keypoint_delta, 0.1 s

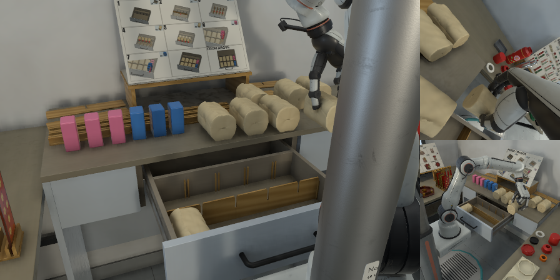R 324 349 922, -11 94 -32, 92 22 33, 55, tips 21 26 177, 33 102 178, 9 102 178, -14 60 82, -30 58 75. Base. Camera 583, -1 44 90, 100 1 0

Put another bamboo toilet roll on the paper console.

R496503536516504507489496497t500506499i500498500m500498499r500500500l501500501 B500500500
